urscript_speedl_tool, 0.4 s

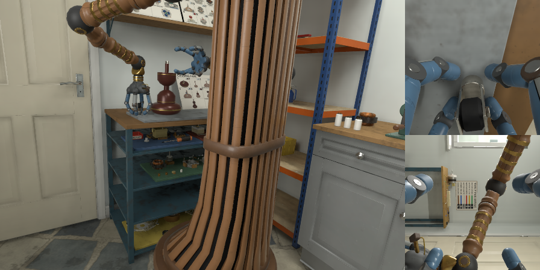R -104 -65 1396, -69 0 -73, -51 -71 48, 140, tips 0 -80 179, 80 0 179, 0 80 179, -80 0 179. L -371 240 1471, 0 100 0, -5 0 -100, 51, tips 0 36 179, 36 0 179, 0 -35 179, -36 0 179. Base. Camera 1123, 1 24 97, 100 -6 0

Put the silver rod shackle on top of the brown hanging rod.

speedl(in_tool([0.000, 0.000, 0.000, 0.00, 0.00, 0.00]), a=5) # right
rq_move(72) # right
set_thumb([0.000, 0.000, 0.000]) # right
set_index([0.000, 0.000, 0.000]) # right
set_middle([0.000, 0.000, 0.000]) # right
set_ring([0.000, 0.000, 0.000]) # right
speedl(in_tool([0.000, -0.001, 0.001, 0.00, 0.00, 0.00]), a=5) # left
rq_move(199) # left
set_thumb([0.000, -0.011, -0.001]) # left
set_index([-0.011, 0.000, 0.000]) # left
set_middle([0.000, 0.011, -0.001]) # left
set_ring([0.011, 0.000, 0.000]) # left
set_base([0.000, 0.000, 0.000])
